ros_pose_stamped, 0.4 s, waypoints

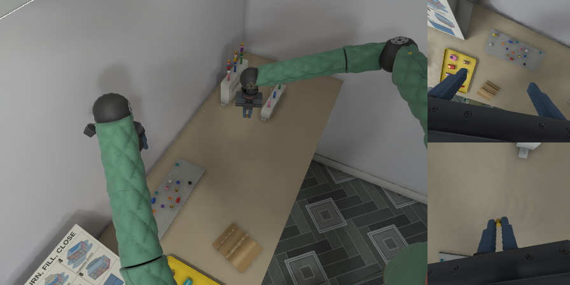R 676 -671 153, 1 0 -100, -97 -25 -1, 11. L 888 -150 421, 0 0 -100, 0 -100 0, 110. Base. Camera 501 207 1123, 22 -56 -80, -94 -33 -2
right_pose: {position: {x: 0.6760, y: -0.6706, z: 0.1526}, orientation: {x: -0.790, y: 0.613, z: -0.002, w: 0.001}}
right_gripper: {position: 0.0113}
left_pose: {position: {x: 0.8882, y: -0.1499, z: 0.4213}, orientation: {x: -1.000, y: 0.000, z: 0.001, w: 0.001}}
left_gripper: {position: 0.1100}
base: {forward: 0.0000, left: 0.0000, turn_left: 0.000}

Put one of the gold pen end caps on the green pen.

right_pose: {position: {x: 0.5923, y: -0.7880, z: 0.1850}, orientation: {x: -0.804, y: 0.594, z: -0.002, w: 0.000}}
right_gripper: {position: 0.0086}
left_pose: {position: {x: 0.8882, y: -0.1498, z: 0.4214}, orientation: {x: -1.000, y: 0.000, z: 0.001, w: 0.001}}
